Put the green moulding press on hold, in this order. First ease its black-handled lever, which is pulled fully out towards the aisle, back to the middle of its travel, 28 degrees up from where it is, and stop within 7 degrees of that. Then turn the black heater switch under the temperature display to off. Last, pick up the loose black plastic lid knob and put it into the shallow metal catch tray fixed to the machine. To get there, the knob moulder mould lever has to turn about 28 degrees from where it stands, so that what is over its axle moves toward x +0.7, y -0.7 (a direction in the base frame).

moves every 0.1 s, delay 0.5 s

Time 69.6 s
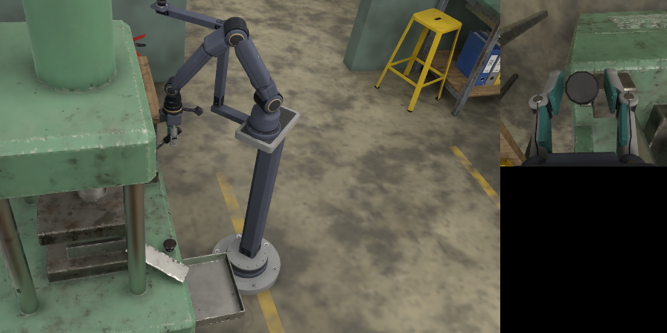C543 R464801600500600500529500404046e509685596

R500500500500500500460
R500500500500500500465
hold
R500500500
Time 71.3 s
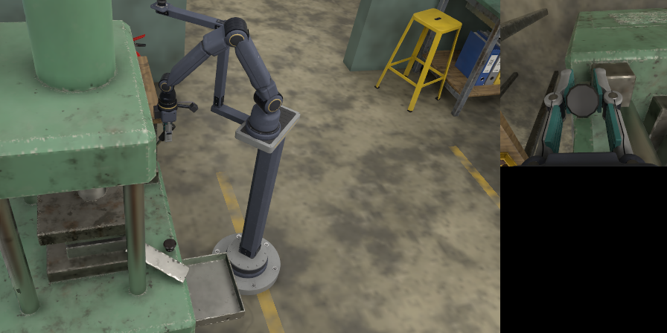C543 R458796598501600500529500404022e509686595

R499500499500500501500
hold
hold
hold
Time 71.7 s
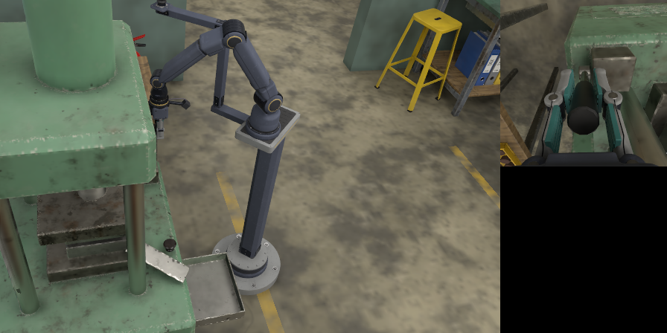C543 R451792596501600500529500404022e507687594

hold
hold
hold
hold
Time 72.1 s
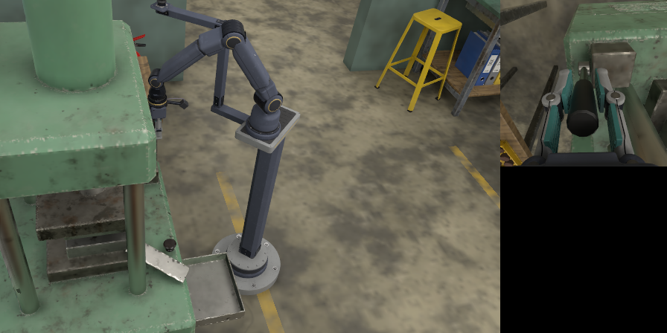C543 R451792596500600500529500404033e508687594

hold
hold
hold
R502489501498503502500
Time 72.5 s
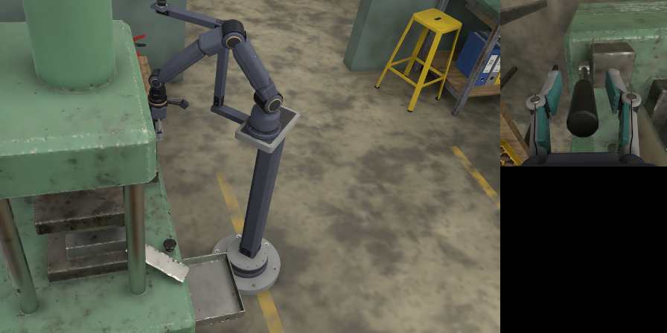C543 R451792596500600500529500404050e508687594

R504477502495506505500
R507467503493509508500
R508462504491511510503
R504461504490511510500
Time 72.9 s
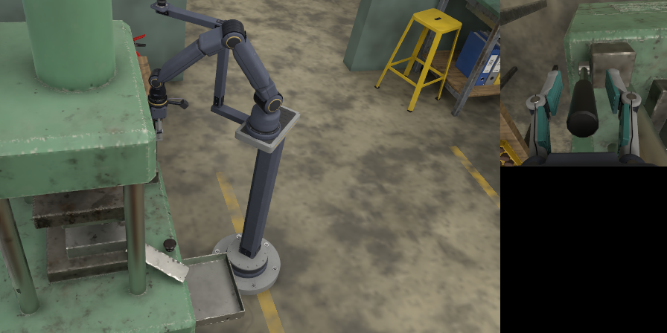C543 R451792596500600500529500404050e508687594

R499464504490511510495
R494468505491512510500
R490471507491512510488
R488474507490511510500
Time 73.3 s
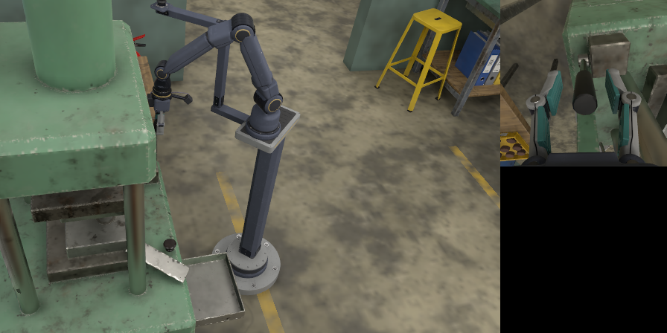C543 R453781597490599492519494402050e521679602

R486475507490512511489
R486475507491512511500
R486475507491511510497
R486474507490511510500
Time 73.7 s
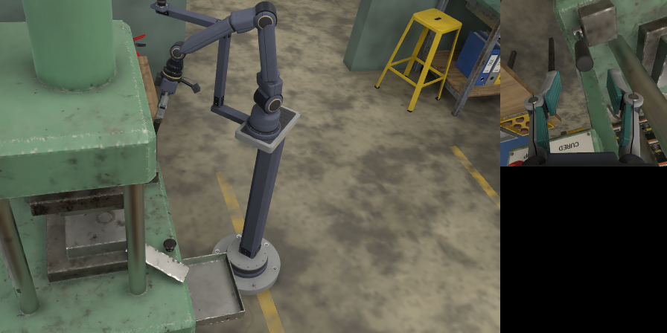C543 R452766599472594481503482402051e534676611

R485473507490512511496
R485473508490512511500
R485474508490512511496
R485474508491512511500
